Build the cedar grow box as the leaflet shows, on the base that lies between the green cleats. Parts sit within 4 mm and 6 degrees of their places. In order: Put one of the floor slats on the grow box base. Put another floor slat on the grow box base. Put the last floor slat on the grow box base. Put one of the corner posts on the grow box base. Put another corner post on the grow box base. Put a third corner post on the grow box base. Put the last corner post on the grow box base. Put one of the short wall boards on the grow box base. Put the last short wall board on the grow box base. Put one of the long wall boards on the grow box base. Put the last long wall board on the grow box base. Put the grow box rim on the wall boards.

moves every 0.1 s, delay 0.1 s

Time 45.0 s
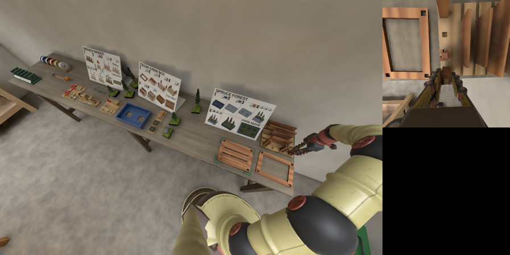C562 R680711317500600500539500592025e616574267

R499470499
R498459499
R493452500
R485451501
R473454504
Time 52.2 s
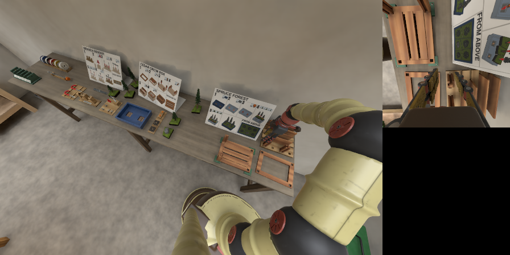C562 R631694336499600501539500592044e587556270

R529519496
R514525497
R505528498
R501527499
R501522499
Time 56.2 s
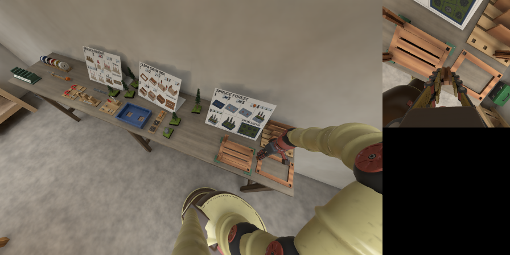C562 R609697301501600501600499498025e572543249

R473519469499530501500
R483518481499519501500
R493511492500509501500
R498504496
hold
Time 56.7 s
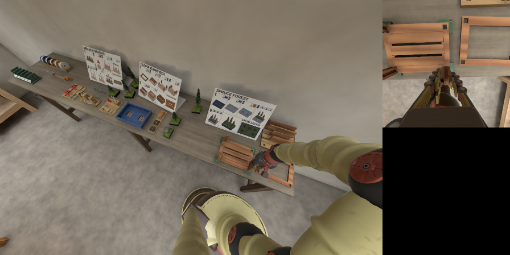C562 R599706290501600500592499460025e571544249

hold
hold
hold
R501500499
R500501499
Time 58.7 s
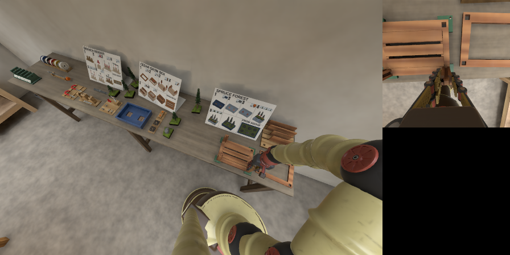C562 R599711290501600499592498460025e574547253

hold
R500499499500500500517
hold
hold
hold
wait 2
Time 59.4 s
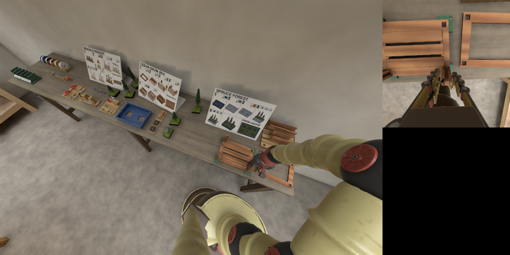C562 R599711290501600499592498460042e574547253

hold
hold
R501495498
R501489498
R502478500
R505467502
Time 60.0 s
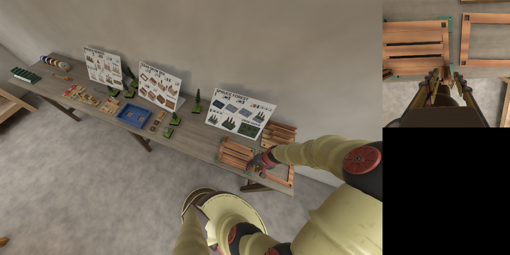C562 R599707290501600499592498460042e572545250

R515462506500500500505
R527463512
R541468519
R551475525500500501500
R556481527
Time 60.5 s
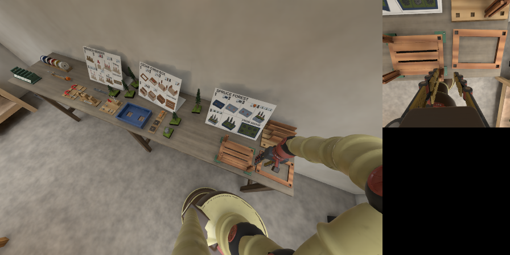C561 R612691297501600499592499460047e574540246

R559486528500500500497
R559490528
R558496527
R557502526501500499500
R557508525
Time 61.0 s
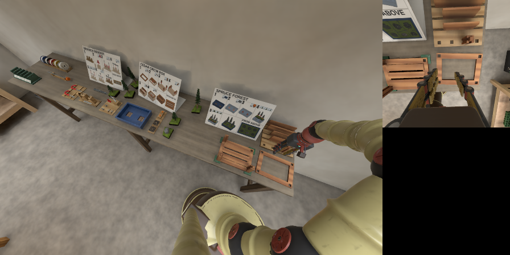C562 R642687312500600499592500461046e590549256

R552513523
R544517521
R533521517
R523524512
R512527506
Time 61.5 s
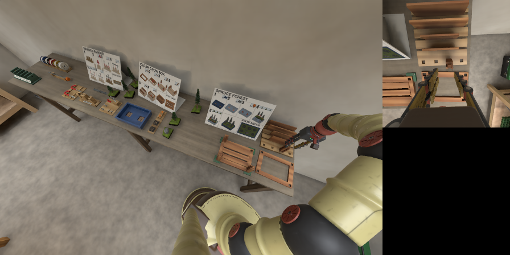C562 R665695322499600499592500461044e604563266

R504528502
R499527501
R498523500
R498516500
R499508499
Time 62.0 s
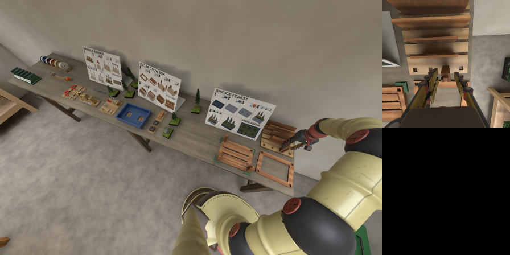C562 R667709324500600500592500461044e608571270

R499503498
hold
hold
hold
hold
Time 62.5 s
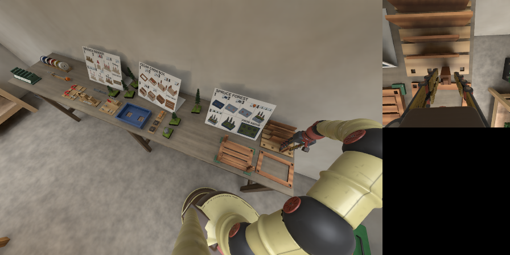C562 R667711324501600500592499461044e609571270

hold
hold
R499498500
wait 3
R499498498500500500460
R499498498500500500460
R499499499500500500460
hold
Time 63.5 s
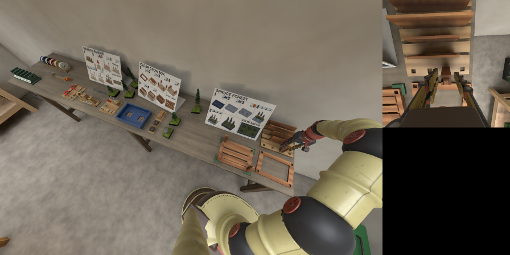C562 R666711324501600500592499461044e609571270

hold
R500498499501500500461
hold
hold
hold
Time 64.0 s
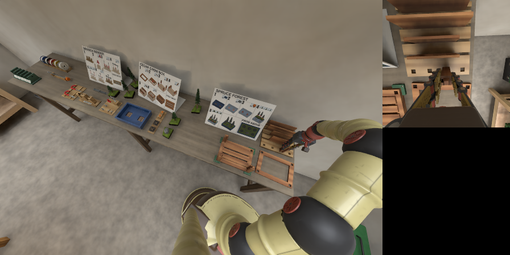C562 R667711324500600501592500461026e609571270

hold
R499493499
R498484499
R488477500
R470476499
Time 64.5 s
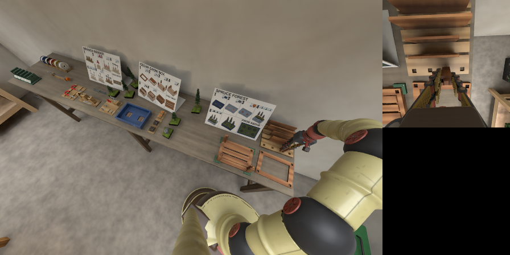C562 R666708324501600501592500461025e606568268

R452481499
R440488500
R435494500
R435498500
R437500499
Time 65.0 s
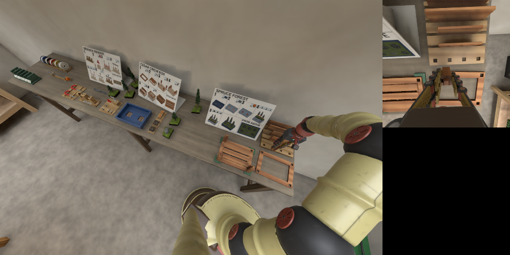C562 R639701324502600501592499461025e590556266

R437502498
R447505498
R465509498
R483509499
R495505500
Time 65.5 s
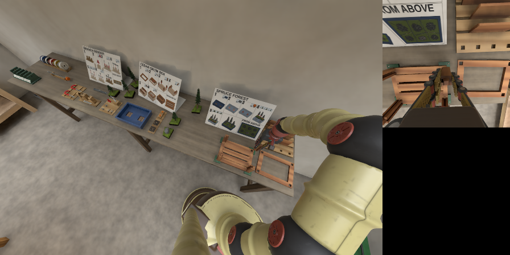C562 R615704324501600500592499461025e580553267

R500501499500501501500
R500499498
R499498498500500500500
hold
hold
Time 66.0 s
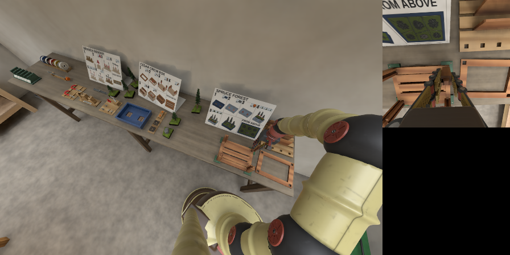C562 R613705324500600500592500460025e580554267

R500500499
R500502498
R500504498
R500504498
R500503498
